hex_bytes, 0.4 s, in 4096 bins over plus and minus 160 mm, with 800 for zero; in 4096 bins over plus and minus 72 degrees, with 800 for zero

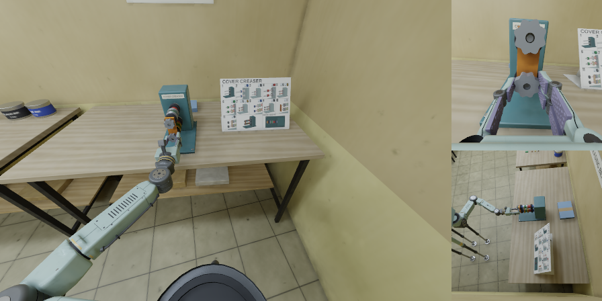R -248 413 576, -10 -1 99, 99 -5 10, 42. Base. Head -12 40. Camera 508, 0 64 76, 100 0 0

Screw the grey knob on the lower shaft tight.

8008008007FA7FFB5DB9F800800800800800
